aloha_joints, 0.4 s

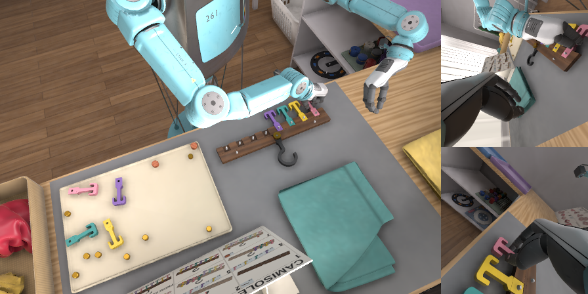R joints 63 12 -90 82 47 -40 19, 452 89 17, 0 6 -100, 49 87 6, 1, tips 15 34 124, 16 56 126, 7 45 63. L joints 65 15 -38 49 86 -74 -106, 634 97 147, 44 -25 -86, 34 94 -10, 10, tips 15 -34 124, 21 -59 125, 4 -59 125. Torso joints 320. Base. Camera 651 -587 880, -34 35 -87, 77 63 -5
[1.129, 0.262, -0.660, 0.864, 1.493, -1.284, -1.859, 0.10, 0.015, -0.034, 0.124, 0.021, -0.059, 0.125, 0.004, -0.059, 0.125, 1.102, 0.204, -1.573, 1.428, 0.826, -0.696, 0.334, 0.02, 0.015, 0.034, 0.124, 0.016, 0.056, 0.126, 0.007, 0.045, 0.063, 0.320, 0.000, 0.000, 0.000]

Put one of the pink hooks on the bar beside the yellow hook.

[1.129, 0.263, -0.660, 0.864, 1.493, -1.284, -1.858, 0.11, 0.015, -0.034, 0.124, 0.021, -0.059, 0.125, 0.004, -0.059, 0.125, 1.100, 0.203, -1.574, 1.425, 0.825, -0.694, 0.333, 0.11, 0.015, 0.026, 0.124, 0.015, 0.066, 0.125, 0.007, 0.044, 0.067, 0.320, 0.000, 0.000, 0.000]
